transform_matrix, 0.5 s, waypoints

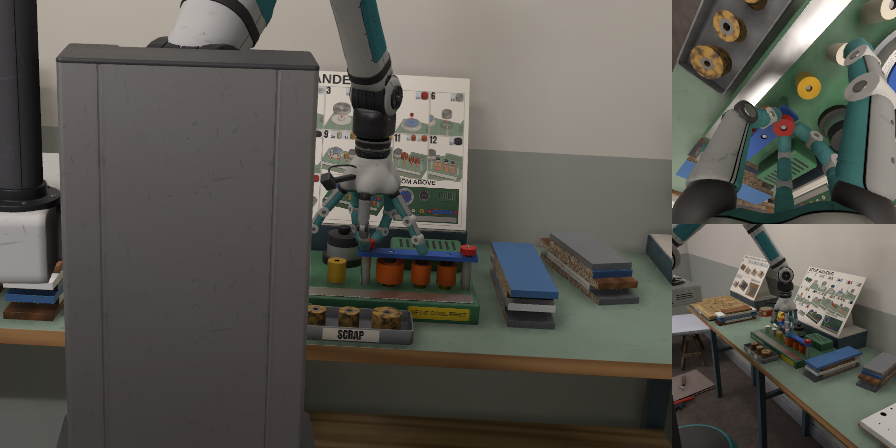R 480 -292 81, 0 0 -100, 95 -31 0, 22, tips 0 -18 146, 95 -31 142, 12 15 146, -11 16 146, -99 -32 140. Base. Camera -1178 -19 646, 94 -12 -31, -11 -99 5
matrix: 0.309 0.951 -0.002 0.480 0.951 -0.309 0.001 -0.292 0.000 -0.002 -1.000 0.081; gripper: 0.022; thumb: 0.000 -0.018 0.146; index: 0.095 -0.031 0.142; middle: 0.012 0.015 0.146; ring: -0.011 0.016 0.146; little: -0.099 -0.032 0.140
base: 0.000 0.000 0.000

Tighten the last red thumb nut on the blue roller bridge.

matrix: 0.978 0.208 0.001 0.480 0.208 -0.978 -0.002 -0.293 0.000 0.002 -1.000 0.082; gripper: 0.007; thumb: 0.000 -0.003 0.138; index: 0.089 -0.029 0.145; middle: 0.002 0.007 0.140; ring: -0.004 0.004 0.138; little: -0.095 -0.031 0.143
